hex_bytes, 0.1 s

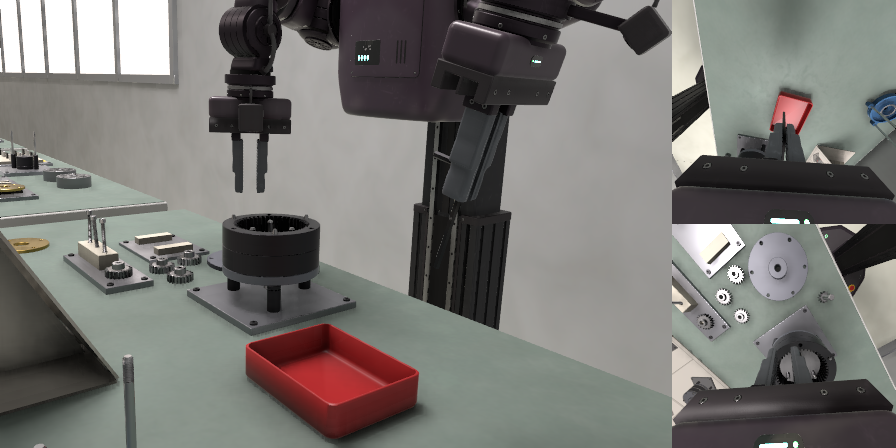R -118 136 842, 0 100 0, 99 0 17, 19. L 107 71 482, -19 97 17, -66 0 -75, 5. Base. Camera 293, 1 22 98, 100 -4 0

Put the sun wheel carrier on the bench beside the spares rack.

77E86D811800800800DE37FD7FB7FD800800800FFF800800800
